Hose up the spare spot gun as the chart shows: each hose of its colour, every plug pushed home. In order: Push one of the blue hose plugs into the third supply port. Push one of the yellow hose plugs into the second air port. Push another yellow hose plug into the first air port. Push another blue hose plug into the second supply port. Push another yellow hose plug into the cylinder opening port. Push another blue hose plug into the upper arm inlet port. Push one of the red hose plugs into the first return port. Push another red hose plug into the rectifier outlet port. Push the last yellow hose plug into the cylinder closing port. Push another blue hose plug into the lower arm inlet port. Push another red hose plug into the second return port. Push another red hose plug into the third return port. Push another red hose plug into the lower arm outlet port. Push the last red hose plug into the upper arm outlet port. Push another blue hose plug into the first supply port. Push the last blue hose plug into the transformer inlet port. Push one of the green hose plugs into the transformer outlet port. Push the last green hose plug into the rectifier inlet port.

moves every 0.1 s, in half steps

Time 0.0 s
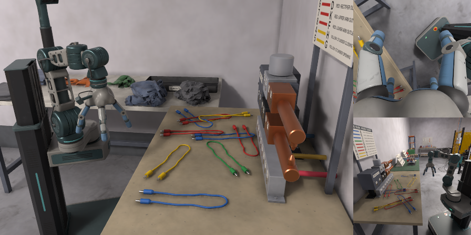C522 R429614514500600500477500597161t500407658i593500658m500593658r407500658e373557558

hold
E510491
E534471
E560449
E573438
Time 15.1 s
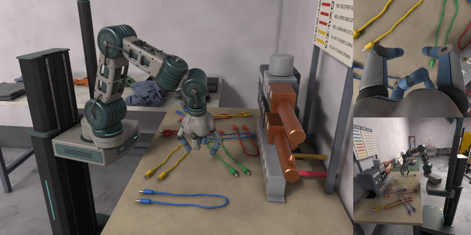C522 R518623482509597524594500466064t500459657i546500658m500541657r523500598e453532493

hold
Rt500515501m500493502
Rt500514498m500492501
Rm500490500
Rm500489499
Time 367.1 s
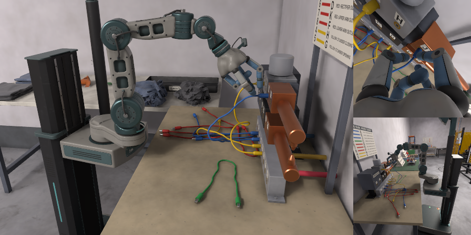C522 R561574500560579491485500401025t500478657i528500657m500522657r523500598e450528508

R462464542501482517500
R467478566503470530500
R478502594500458542500
R486518608496450548500
R492522583495460537500
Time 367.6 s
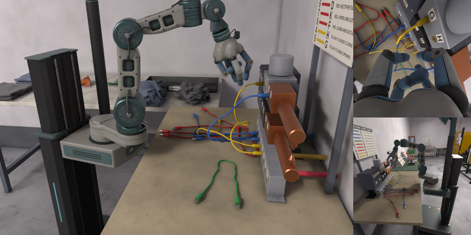C522 R554573521534594505518499402025t500478657i528500657m500522658r523500598e460528510

R495516546496478520500
R495512527498486510500
R497512528500488509500
R499512527500488509500
R497512526499488507500
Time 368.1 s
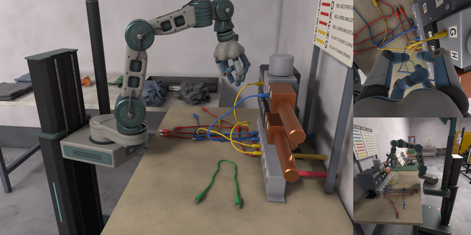C522 R553576529524597507530499405025t500478657i528500657m500522658r523500598e468529511

R496512529497488508500
R499512527497488508500e536504507
R501512526497488508500e545502525
R494526549495478513500e548500551
R488546592493460519500e547504558
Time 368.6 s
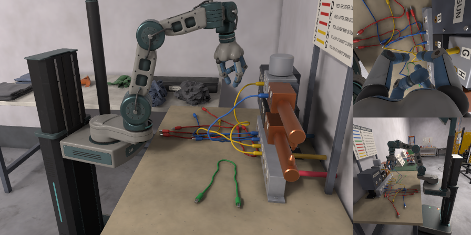C522 R551580540513599506546499411025t500478657i528500657m500522658r523500598e477530517

R487550601491456518500e543512535
R486542579492464512500e534520511
R487534563496470506500e528522507
R489530562497472503500
R489540580497464504500
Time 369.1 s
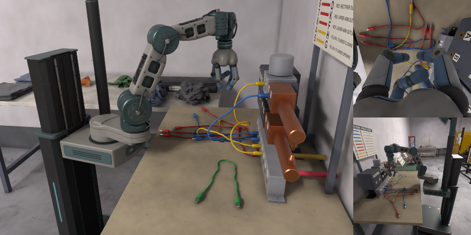C522 R548590561503600502572499430025t500478657i528500657m500522658r523500598e487535523

R485550600499454503500
R482558614501448502500
R482560619502446499500
R482560619502446499500
R482558617502448499500
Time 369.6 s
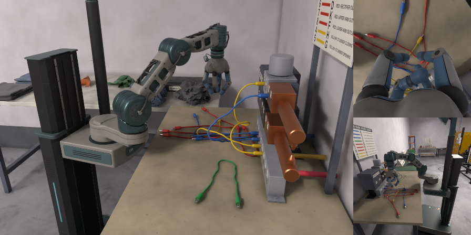C522 R543606591501600503596500472025t500478657i528500657m500522658r523500598e497549538

R482558619502448499500
R482558619500446500500
R482558617500446500500
R483558616502446499500
R485558606502452499500
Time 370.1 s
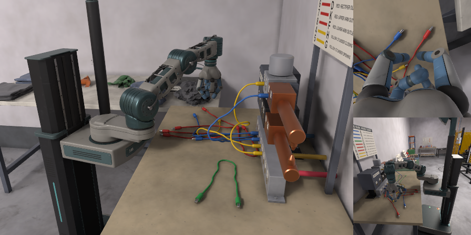C522 R539622622499600503598500521025t500478657i528500657m500522658r523500598e504563561

R486560593502458499500
R491558566502470499500
R496554539502482499500
R500542515502492499500
R500528504
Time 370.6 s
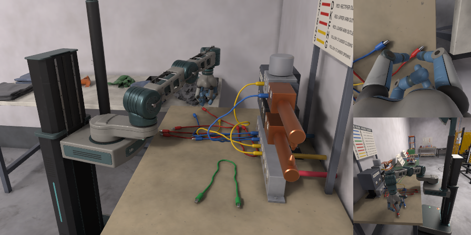C522 R537636635498600503591501541025t500478657i528500657m500522658r523500598e507577574

R500514500
hold
hold
hold
Rt500504500i511500500m500496500
hold
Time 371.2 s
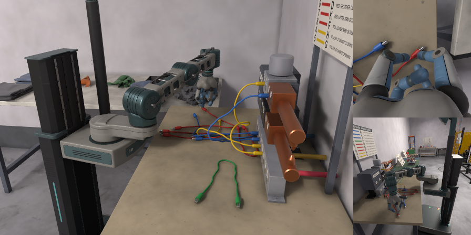C522 R537637635498600503591500541022t500480657i532500657m500521658r523500598e507580574

Ri511500500
Ri510500500
hold
hold
hold
hold
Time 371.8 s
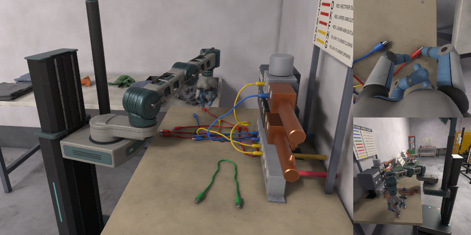C522 R537637635498600503591500540017t500482657i545500657m500518658r523500598e507580574

hold
R500504500
R502510499
R503518496
R502522495
R501522497499500498500
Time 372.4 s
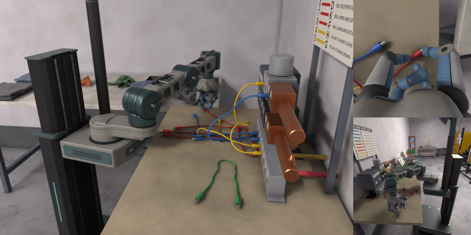C522 R537640635498600503591500540017t500482657i545500657m500518658r523500598e507583574

R502516499
R500512500
R499508498
Ri499500501
hold
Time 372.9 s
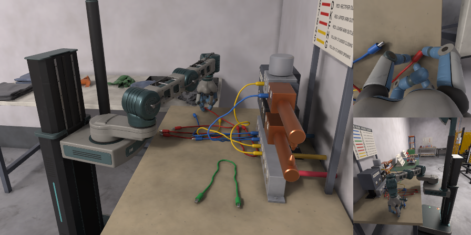C522 R537642635499600504591499540017t500482657i546500657m500518658r523500598e507586574

Ri498500501
Ri497500501
Ri496500500
Ri496500500
Ri496500499
Rt500504500i496500498m500496500
Rt500509500m500489497
Rt500508500i496500498m500489497
Ri498500499m500489496
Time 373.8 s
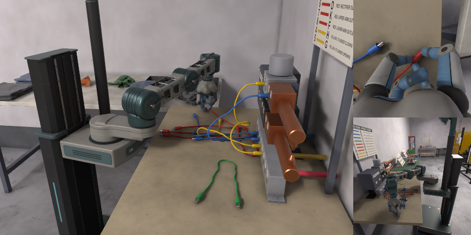C522 R537643635499600504591500540006t500487658i544500657m500512657r523500598e507586574

Rt500506499i499500500m500487495
Rt500509497i501500501m500487494
Rt500512496i503500503
Rt500515493
Rt500516491
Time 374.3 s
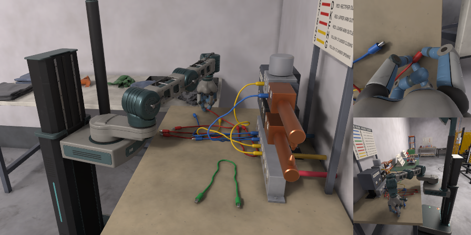C522 R537642634499600504591499541004t500489659i545500658m500512658r523500598e507586573

Rt500516489i503500502
R502504499t500501498i499500499
Rt500500498i498500497
Rt500501498i499500497
R500502500t500505496i498500497
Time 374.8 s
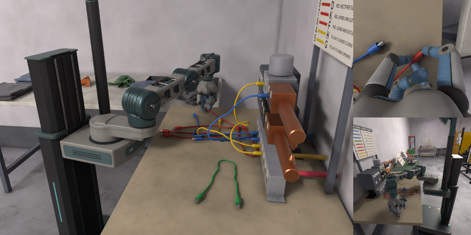C522 R537643634499600503591500540005t500487658i547500657m500510657r523500598e507586573

Rt500509496i495500498
R500500500503500501500t500513495i493500499
R501500497511500506500t500516494i492500501
R502500495526500512500e516492459
R504500494542500520500
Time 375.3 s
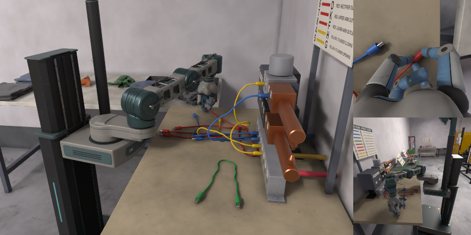C522 R537643634495599512591500541004t500489659i543500657m500512658r523500598e508585569

R505500491554500526500t500502498i504500501
R504498489561498527500t500502497i506500501
R502500490556498525500t500503496i508500500
R503500492542500520500t500507495i504500500
R502500495528500513500t500511495i499500500
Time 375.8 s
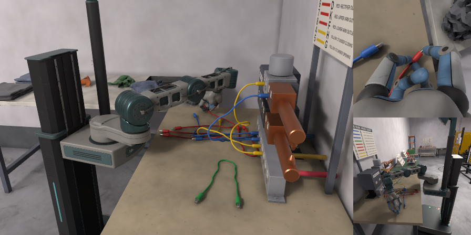C522 R538643634477583552591499541005t500487658i548500658m500510657r523500598e513590550

R501500497t500514494
hold
hold
hold
Rt500502499i495500499
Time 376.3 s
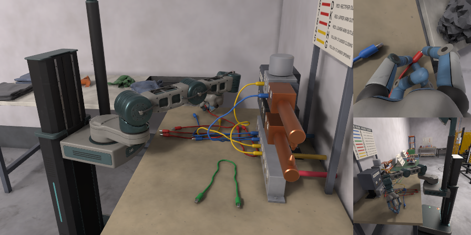C522 R538642633474577559591500541004t500489658i546500658m500511657r523500598e514591548

Rt500504499i491500502
Rt500506498
Rt500510497i491500501
Rt500512495i488500499
Rt500514493i487500498
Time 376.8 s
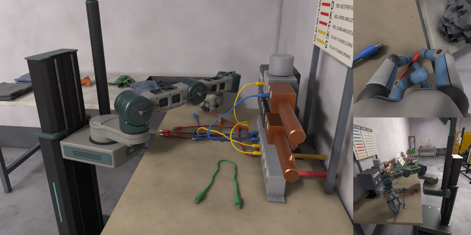C522 R538642633474577559591500541003t500489659i535500659m500511657r523500598e514591548

Rt500515491i489500498
hold
hold
Rt500502498i494500499
Rt500503496i492500498
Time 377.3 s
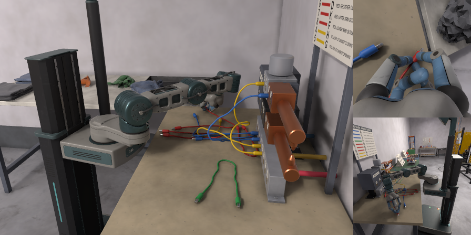C522 R538642633474577559591500541003t500489659i526500658m500511657r523500598e514591548

Rt500504495i490500498
Rt500508494i490500497e493466499
Rt500511493e490442498
Rt500515494i495500498e494442501
Re494452501
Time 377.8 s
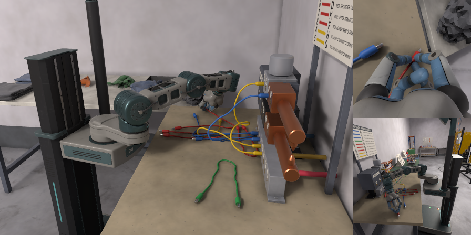C522 R538642633474577559591500541003t500487657i521500657m500509656r523500598e512583548

Re495438504
Re499446507
Re500452509
Re503454512
R500498500e504458514
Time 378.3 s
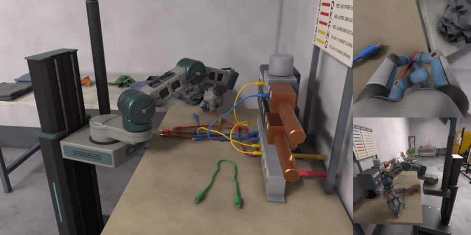C522 R538642633474577559591500541003t500489658i521500657m500511657r523500598e512570549

R500490500e502472508
R499480498e495482498
R498460496500502500500
R496444491497506499500
R493434479495514498500
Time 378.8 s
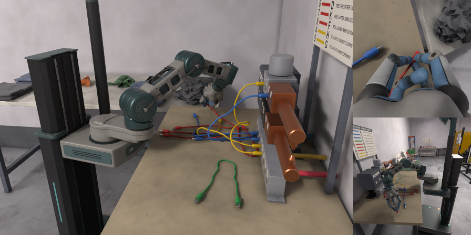C522 R538635633476577559592499539003t500489658i521500657m500511657r523500598e510562549

R486430465490522498500
R483426453488530497500
R482426447486534498500
R481426445484536499500
R480426443484536499500
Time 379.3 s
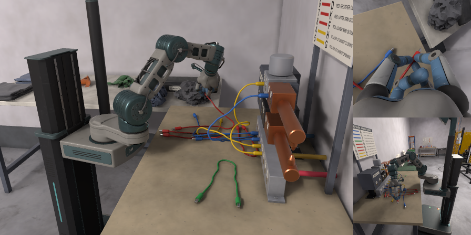C522 R534616620493584554599500512003t500489658i521500657m500511657r523500598e492544537

R479426446484536499500
R480428443485536500500
R478440439486534502500
R477454436487534501500
R471474428492532502500
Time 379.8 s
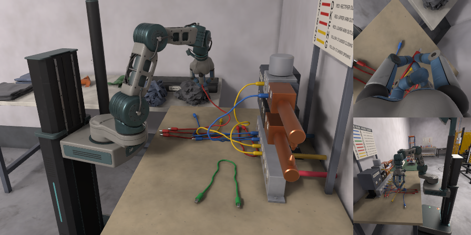C522 R529600606507589544599500483003t500489658i521500657m500511657r523500598e474533525

R467490420496528502500
R466500417498526501500
R465504415498526501500
R465508415498526501500
R464508413498526501500
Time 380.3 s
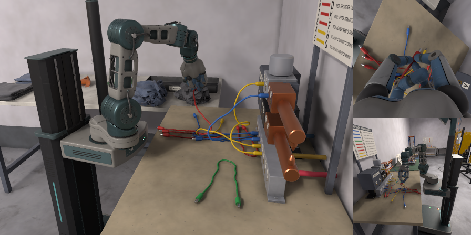C522 R521599584518590539590500457003t500489658i521500657m500511657r523500598e455528509

R465508415498528501500
R463508416498528501500
R465508415498526501500
R467506414498526501500
R468508413499526503500e426504473
